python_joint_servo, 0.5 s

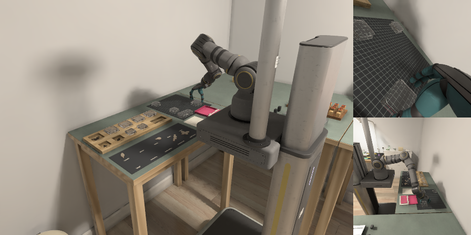R joints 0 67 -50 93 111 55 -110, 513 -244 35, 2 -2 -100, 100 9 2, 64, tips 13 1 105, 18 77 106, 3 77 105. Torso joints 594. Base. Camera -347 839 584, 62 -65 -44, -73 -68 -2
arm.servo_j([-0.007, 1.168, -0.874, 1.624, 1.936, 0.957, -1.916])
arm.gripper.move(0.064)
arm.move_thumb(0.013, 0.001, 0.105)
arm.move_index(0.018, 0.077, 0.106)
arm.move_middle(0.003, 0.077, 0.105)
torso.move(0.594)
base.move(0.000, 0.000, 0.000)

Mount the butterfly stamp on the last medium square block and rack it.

arm.servo_j([0.009, 1.202, -0.847, 1.604, 1.967, 0.942, -1.941])
arm.move_middle(0.003, 0.078, 0.105)
